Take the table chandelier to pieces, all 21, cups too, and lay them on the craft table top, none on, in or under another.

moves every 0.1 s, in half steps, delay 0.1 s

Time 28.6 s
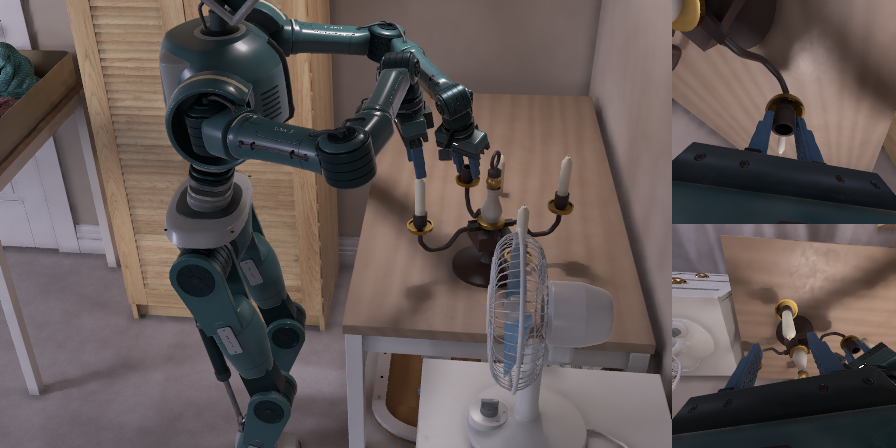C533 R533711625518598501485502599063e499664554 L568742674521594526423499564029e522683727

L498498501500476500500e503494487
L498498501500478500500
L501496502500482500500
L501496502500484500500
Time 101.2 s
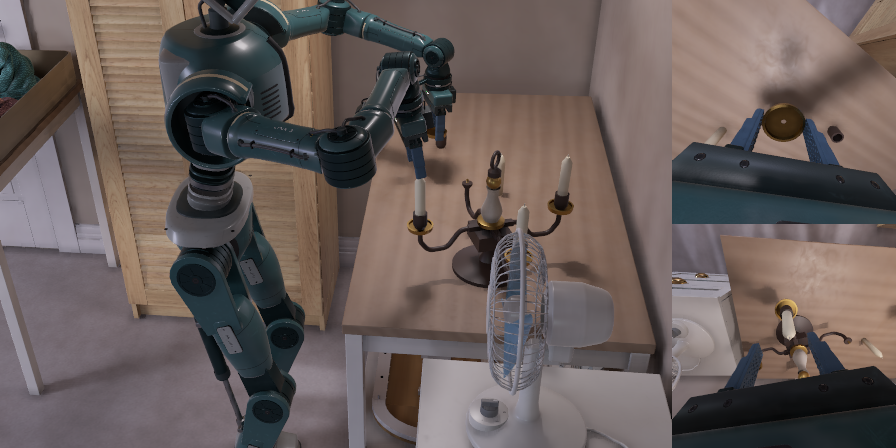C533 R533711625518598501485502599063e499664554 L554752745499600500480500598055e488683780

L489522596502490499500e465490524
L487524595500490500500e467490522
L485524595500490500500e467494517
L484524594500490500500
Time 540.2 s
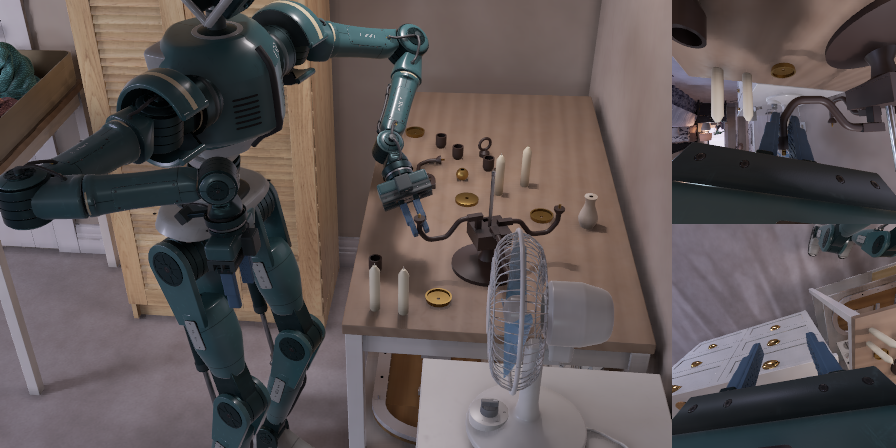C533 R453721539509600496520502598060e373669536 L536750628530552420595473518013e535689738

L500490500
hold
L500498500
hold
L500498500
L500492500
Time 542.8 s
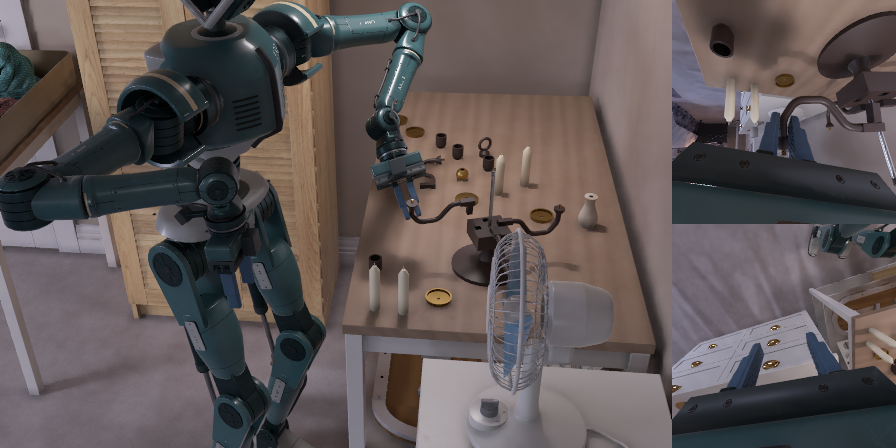C533 R453720539509600496520502598060e373669536 L531746637527570434596475512013e537675738

L488508530529502507500e506476492
L490508530531502506500e510474485
L490506530531500506500e510480483
Re500498500 L488506530531500506500e507486481
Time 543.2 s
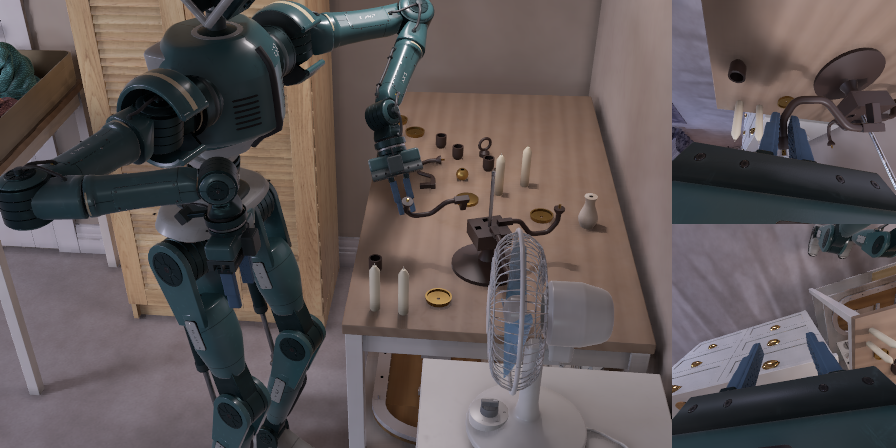C533 R453721539509600496520502598060e373669536 L529748643522584451597478506013e539670736

Re501500502 L488506530531500506500e509484479
L490508530531500508500
L490508530531502508500
L490506532531502506500
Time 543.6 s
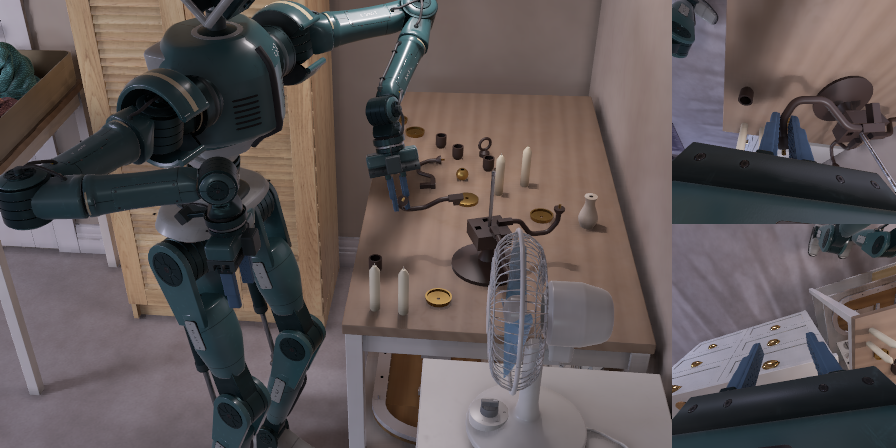C533 R453721539508600496520502598060e373669536 L526749650516594471599484501013e541667731

L491504534531500506500
L490504532531500506500
L490506530531500506500
L490508530531500506500
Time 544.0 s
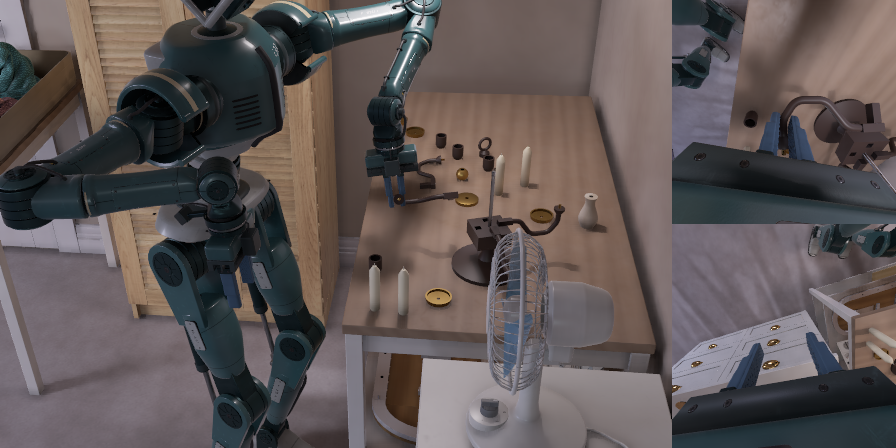C533 R453721539509600496520503598060e373669536 L524751657511599493599489498013e543664724

L490510532531500508500
L490516532531500508500
L490522530531500506500
L489528528531500506500e508528461
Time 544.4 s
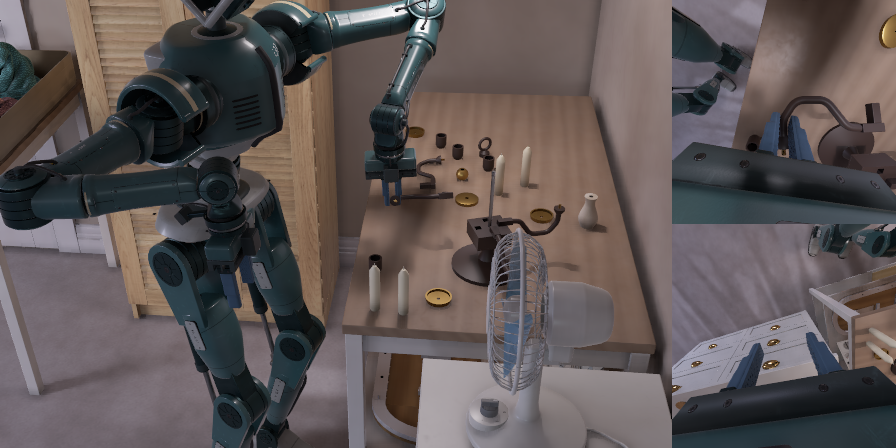C533 R453721539509600496520503598060e373669536 L522754663505599516600495496013e545664716

L488530526531502506500e508534461
L490528524529502507500e505530457
L493526521526500505500e505518457
L491526521526500505500
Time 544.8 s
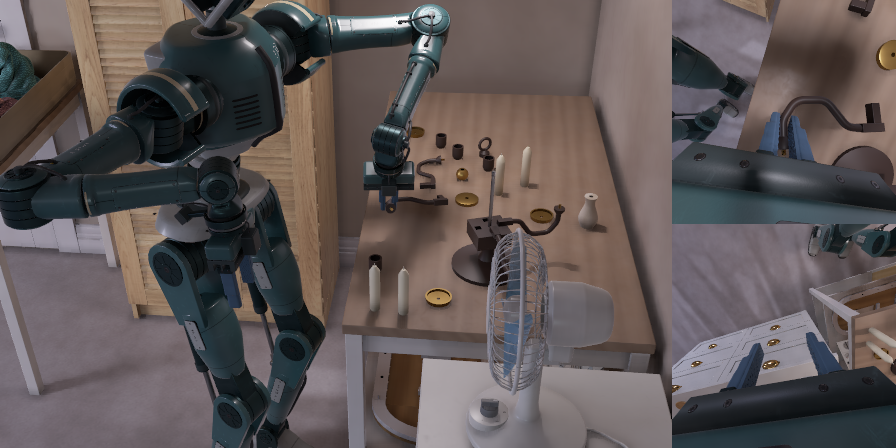C533 R453721539508600496520502598060e373669536 L520761668500593537600502495013e546670707

L493522519522500504500
L494528514518500503500
L498530509511500503500e498534486
L497532505506500500500e498542499
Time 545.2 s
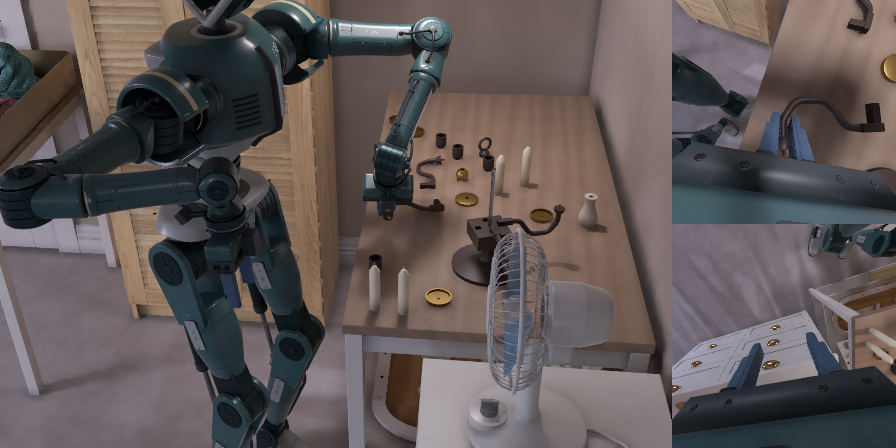C533 R453721539508600496520502598060e373669536 L518766671497587549600506496013e546676702

L499532502
L501528502502500499500
L500524500
L500518500
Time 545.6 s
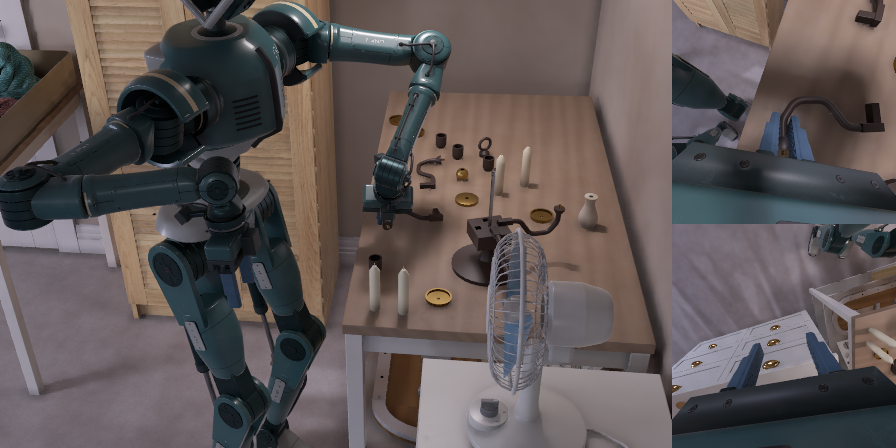C533 R453721539509600496520503598060e373669536 L518772672496586550600507496013e545681701

L500510500
L500504500
hold
hold
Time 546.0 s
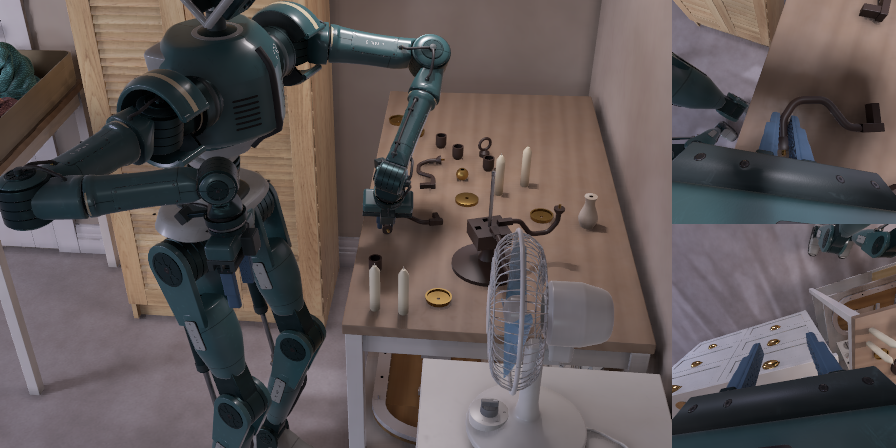C533 R453721539509600496520502598060e373669536 L518774672497587550600506496013e545683701

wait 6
L500508500
L500516500
L500518500
L499514498
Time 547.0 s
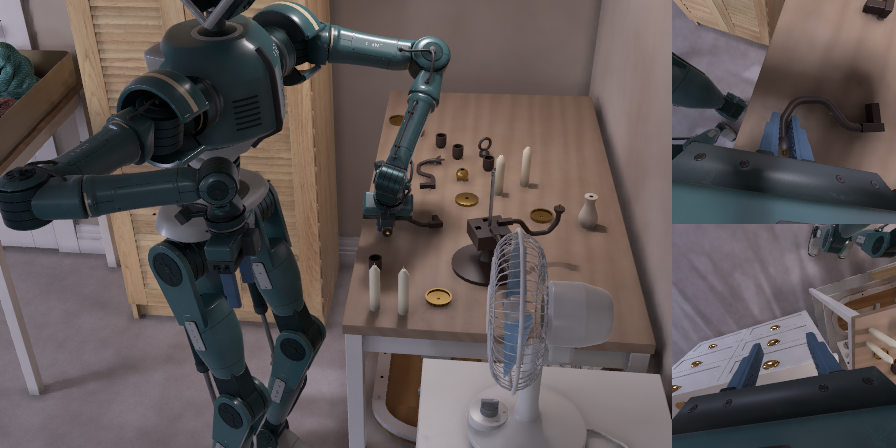C533 R453721539509600496520502598060e373669536 L518777672496586550600506496013e545684700

hold
hold
hold
L502500499500500500521
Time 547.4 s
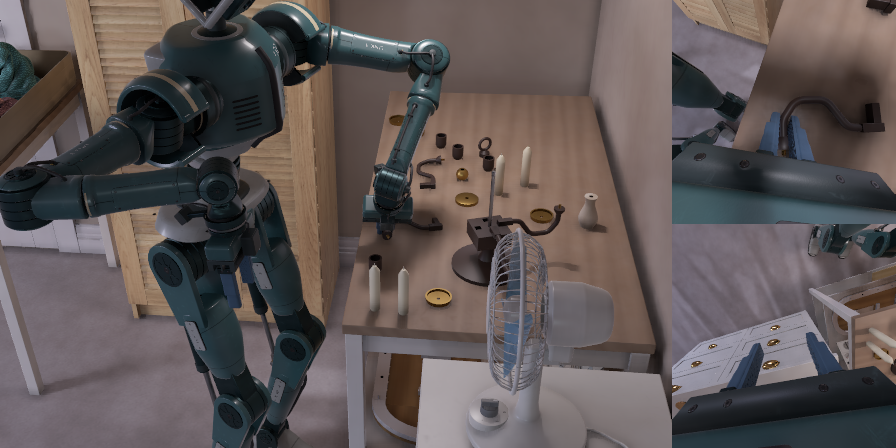C533 R453721539509600496520502598060e373669536 L518778672497587550600506496013e545685700

hold
L500500500
hold
hold
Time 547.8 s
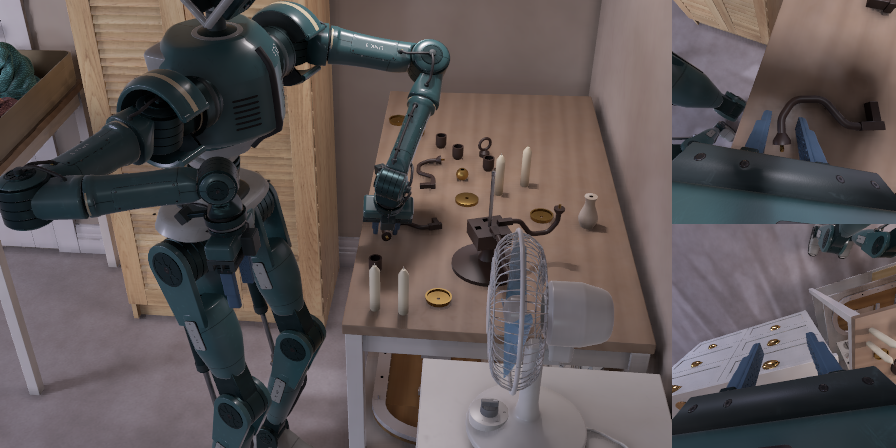C533 R453721539509600496520502598060e373669536 L518778672497586550600506496034e545685700

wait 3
L501492496500500500505
L500482492
L502472485498500501500
L504464484498500501497
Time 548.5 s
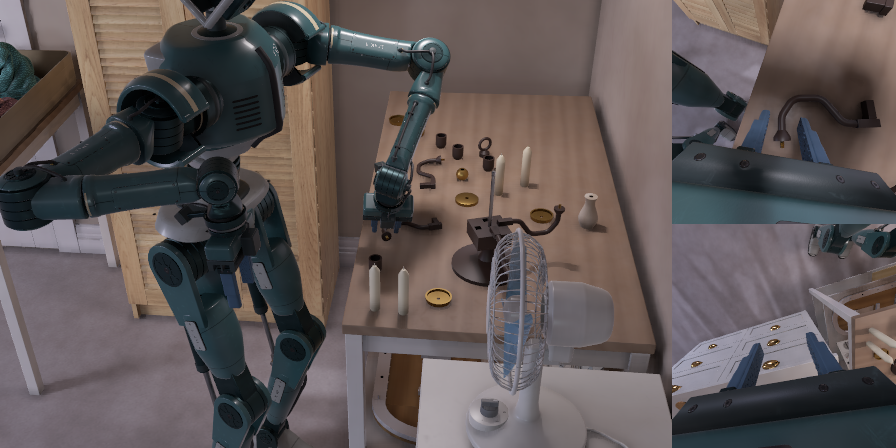C533 R453721539509600496520502598060e373669536 L518775670497587550600506496039e545683700

L513458488494498500500
L523456492489496499500
L535456501481492499500
L546454510475490499500
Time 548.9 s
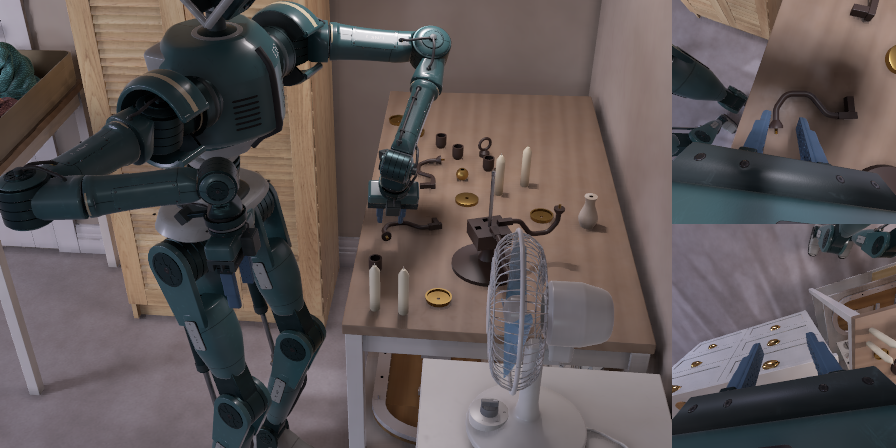C533 R453721539509600496520502598060e373669536 L522767668496590544600506497036e546679703

L556450516470488498500e489456603
L558448515468486496500e477460606
L560448515468486496500e470468604
L560450515468488498500
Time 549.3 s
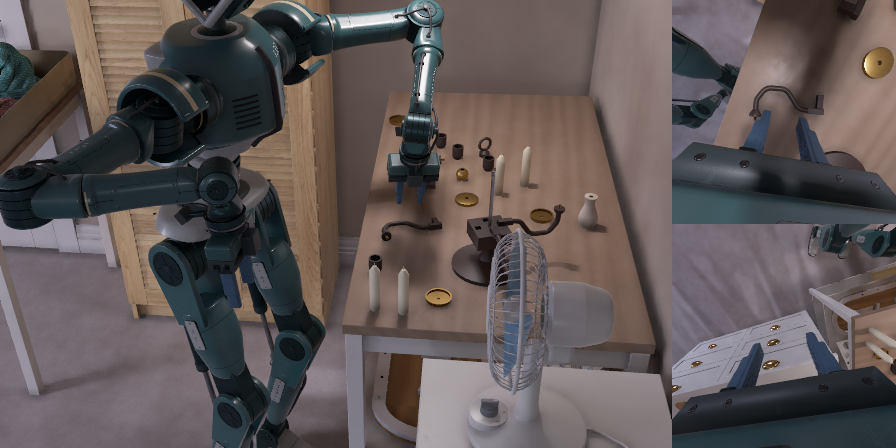C533 R453721539509600496520502598060e373669536 L534756671495597523600504506036e543670724

L560460508468488498500
L565472501468486496500
L567484494468486496500
L570488489468488496500
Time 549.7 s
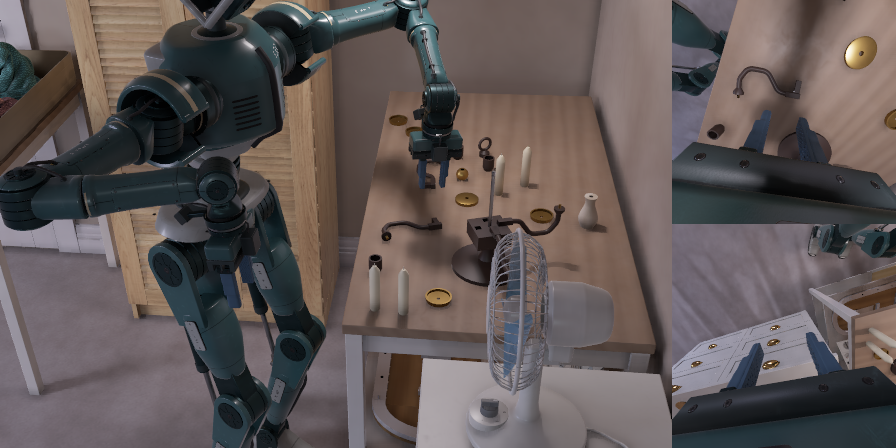C533 R453721539509600496520502598060e373669536 L547748672496600498599504514036e536668741

L567490486468488498500
L566490484466486497500
L566490484466486497500
L567492486468488496500e492504510
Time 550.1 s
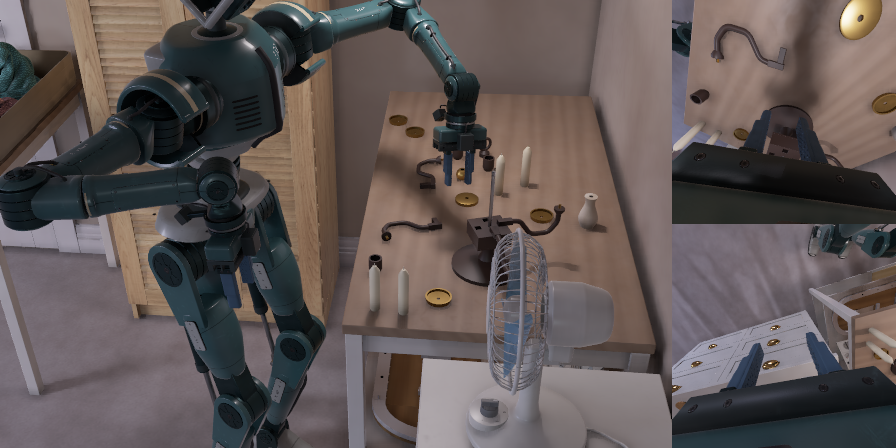C533 R453721539509600496520502598060e373669536 L563746669499596471597508523036e531671749

L570490485468488496500
L569490485468486496500
L569490485466486497500
L569488485466486497500
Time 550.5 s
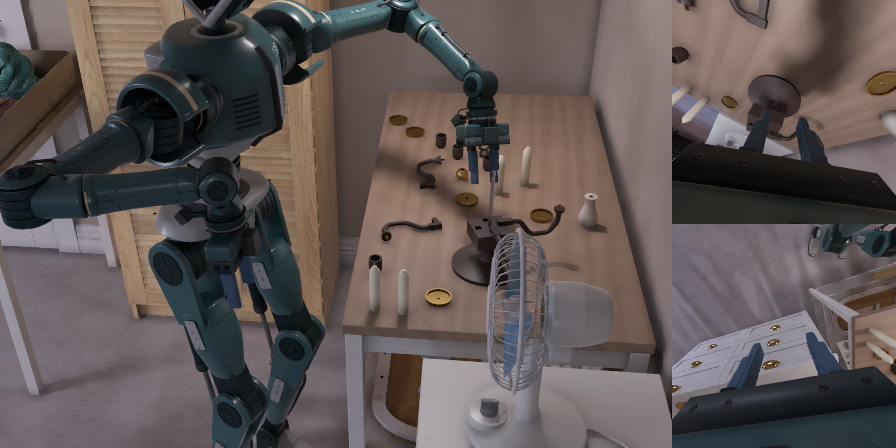C533 R453721539508600496520502598060e373668536 L578744666505586449595512530036e531673749

L566490484468488498500
L564494483470488498500
L561502481472490497500
L559508480476490496500
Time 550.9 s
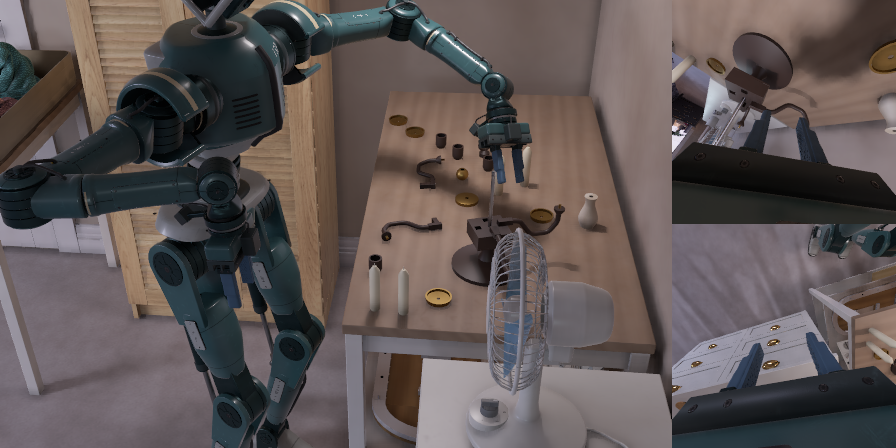C533 R453721539509600496520502598060e373668536 L592742662511573432592518534036e533678746

L555518475479490498500
L551522474483492498500
L545522475485494498500
L539518477487494497500
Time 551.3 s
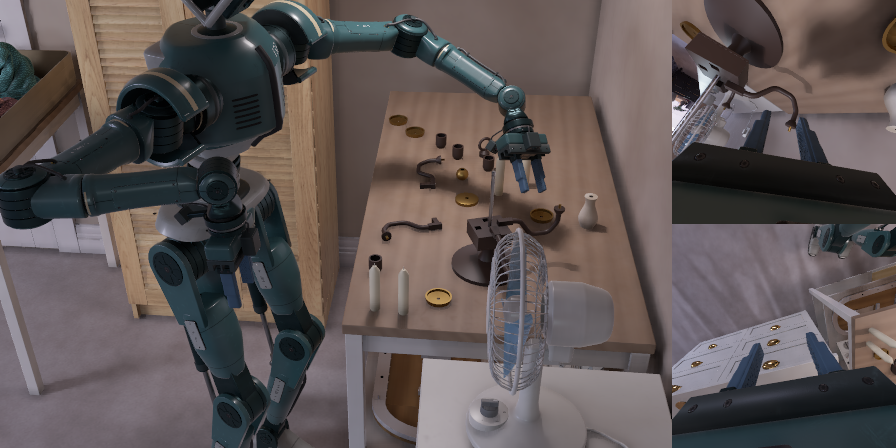C533 R453721539509600496520502598060e373668536 L603746657516563424590522537036e536686738

L532514481489494499500
L527512484491496498500
L518508491493498498500
L511506493496498499500e499522490
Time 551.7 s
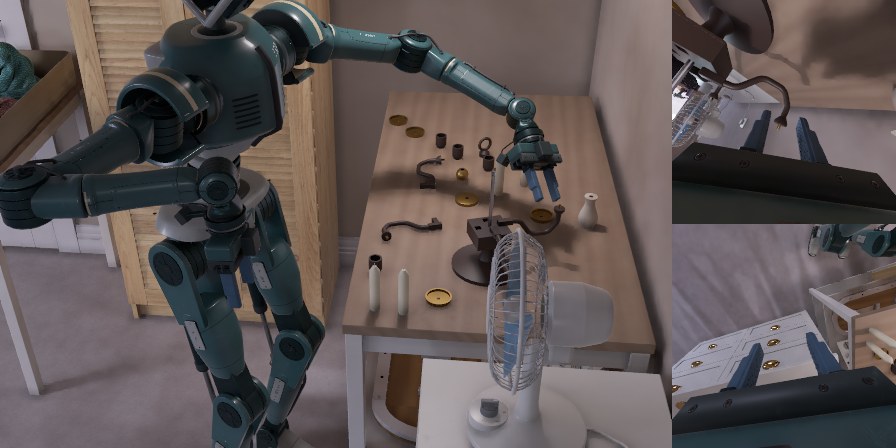C533 R453721539509600496520502598060e373668536 L608749653518558420590523538036e537691733

hold
hold
hold
hold
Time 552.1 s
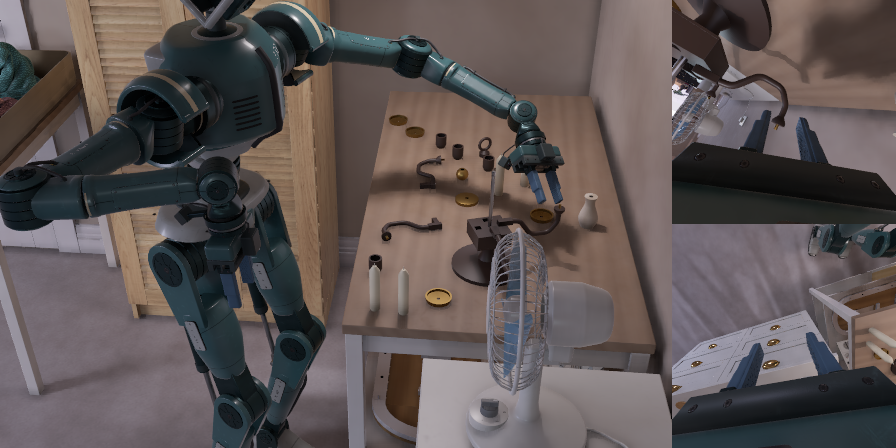C533 R453721539509600496520502598060e373669536 L609749653519557420589524538036e537694731

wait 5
L502508485
L505518472e502522470
L508526461
L508528461
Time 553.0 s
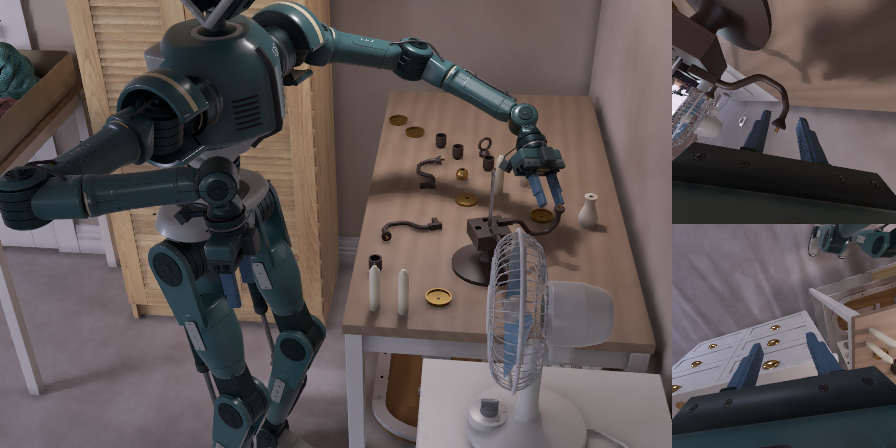C533 R453721539509600496520502598060e373669536 L610752649519557420589524538036e538697726

L507524465
L506518476
L503510487
hold
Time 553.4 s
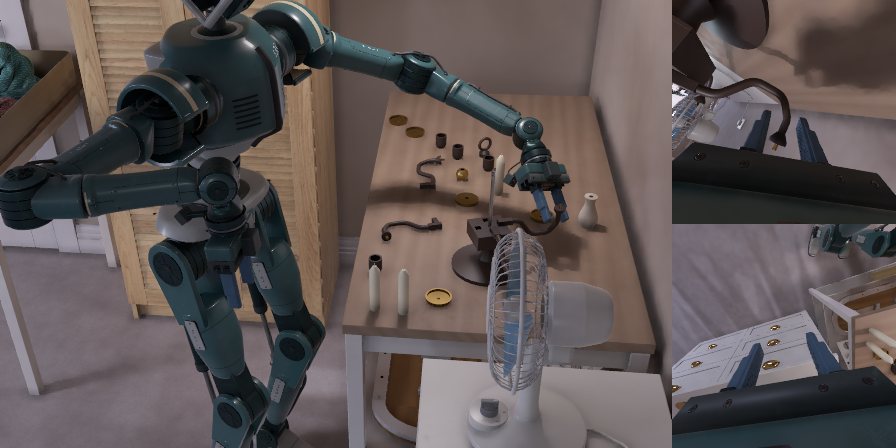C533 R453721539508600496520502598060e373669536 L611756642519557420589524538036e539700719

hold
L500500500
L500500500500500500493
hold
hold
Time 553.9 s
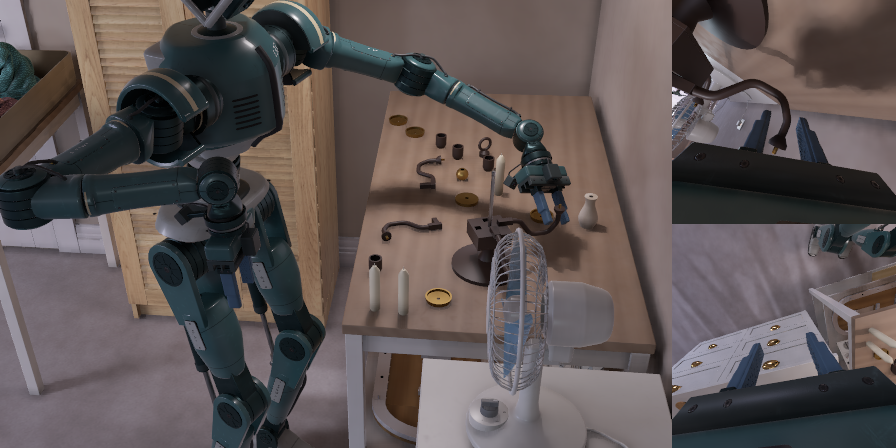C533 R453721539509600496520502598060e373669536 L611756642519557420589524538030e539700719

L500500500498500501493
hold
L500500500500500500493
hold
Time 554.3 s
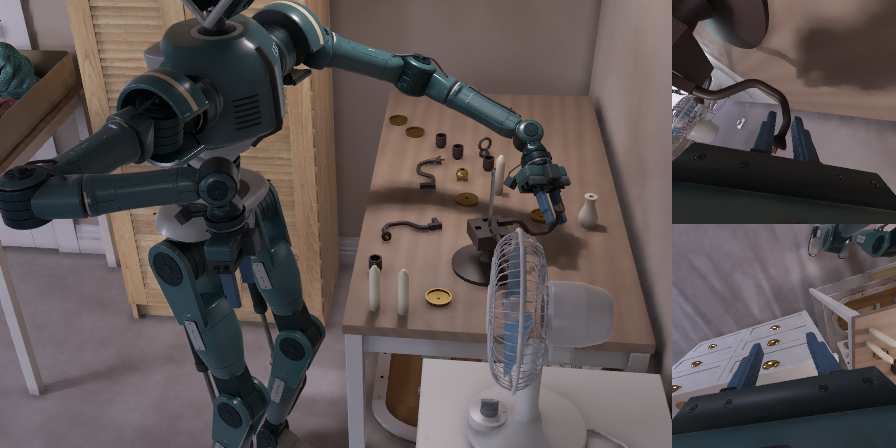C533 R453721539509600496520502598060e373669536 L611756642519556419589524538018e538700719

L499500498500500500494
hold
hold
hold
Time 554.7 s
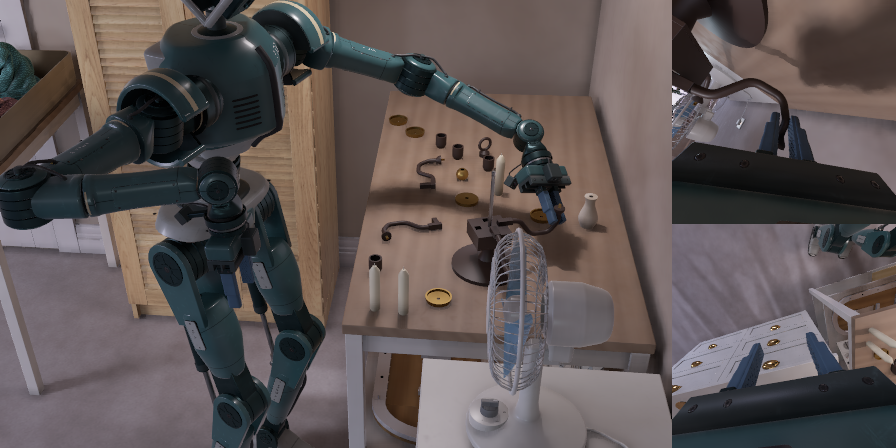C533 R453721539509600496520502598060e373669536 L611756642520556419589524539013e539700719

L498502499500500500495
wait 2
L498496499
L500490500
L498482501
L499478502
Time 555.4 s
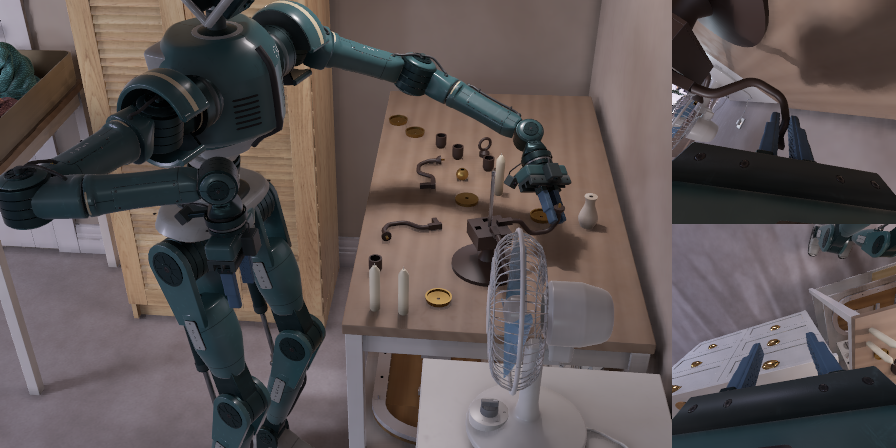C533 R453721539508600496520502598060e373669536 L611755642520556420589524539013e539700719

L499482502
L501488502
hold
L500496500
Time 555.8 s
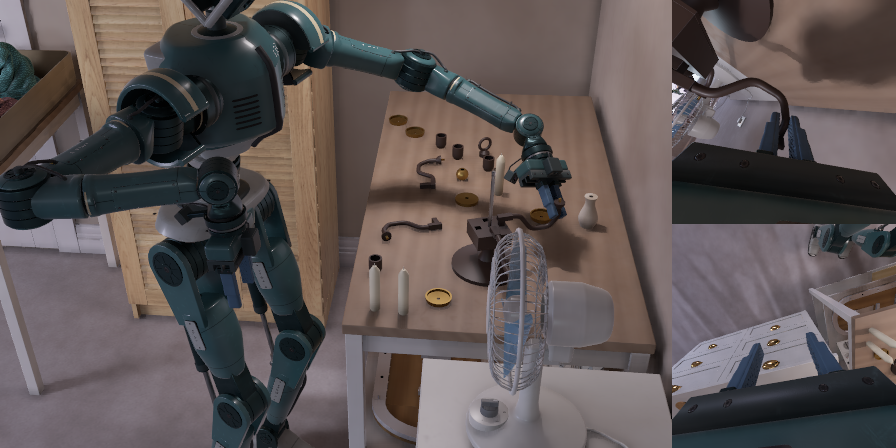C533 R453721539509600496520502598060e373669536 L611752643520556420589524539013e539698721

hold
hold
L500492500
L500486500
L501484502
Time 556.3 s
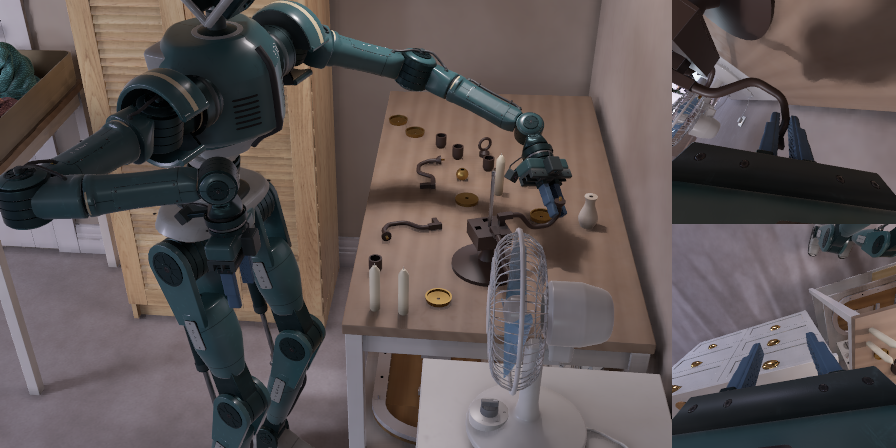C533 R453721539509600496520502598060e373669536 L611751642520556420589524538013e539697721

L501486502
L501490502
hold
hold
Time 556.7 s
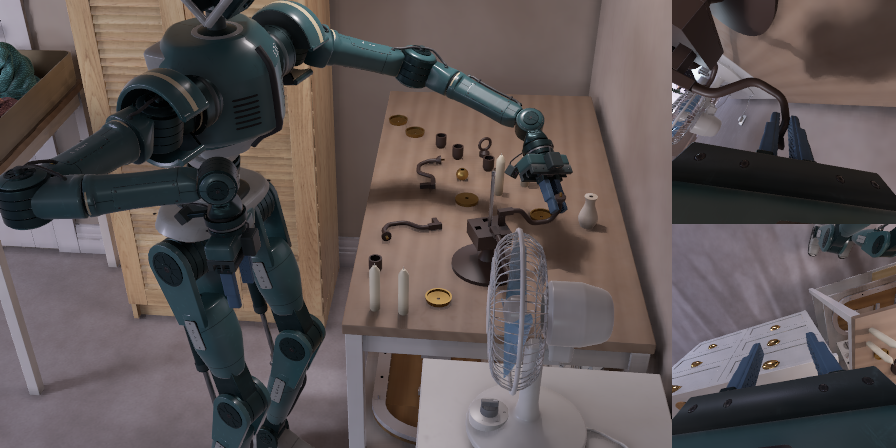C533 R453721539509600496520502598060e373669536 L611749643520556420589524538013e539696722

L500490500
L500482500
L500480500
L500484500
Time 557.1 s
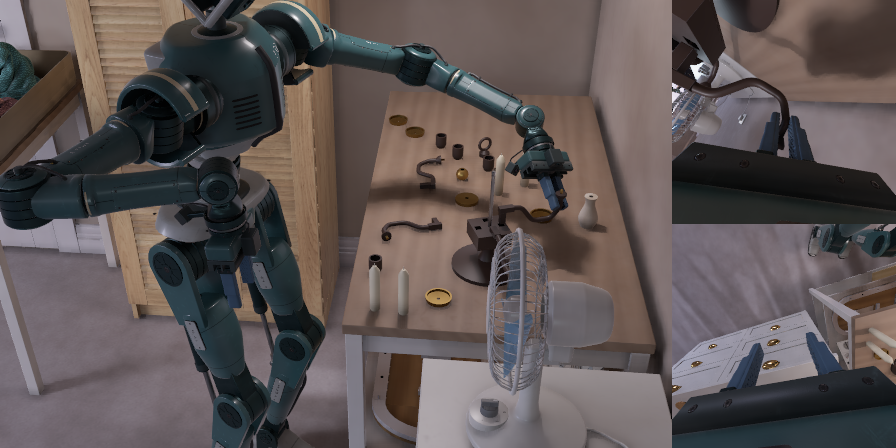C533 R453721539509600496520502598060e373669536 L612746643520556420589524539013e539695723

L500490500
hold
hold
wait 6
L498498507502500501500
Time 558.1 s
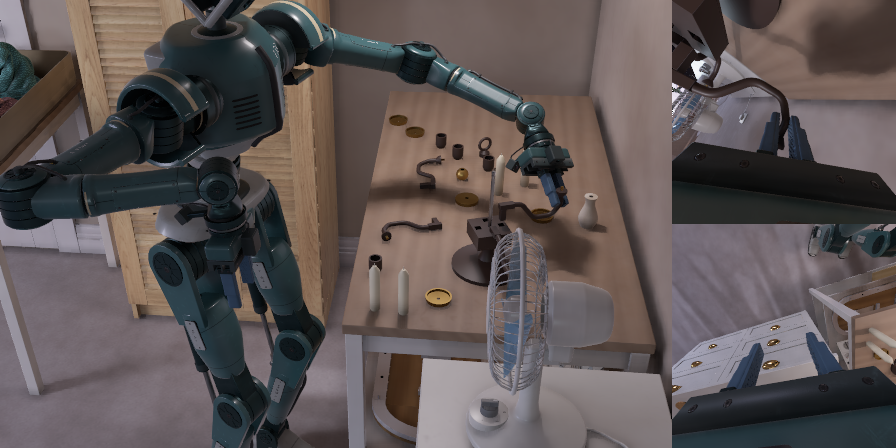C533 R453721539509600496520502598060e373669536 L612745643520556420589524538013e539695724

L497498513507500502500
L499496521509500502500
L497496528513502503500
L498496538516500504500e503470518
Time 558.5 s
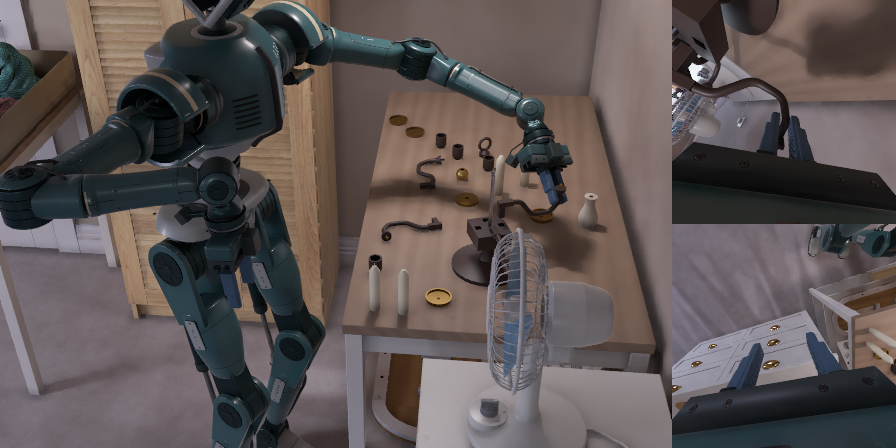C533 R453721539509600496520502598060e373669536 L611745647519562424589522540013e539692726

L497496542518500503500
L492498546522500504500
L485500550526500505500
L472502549529500507500
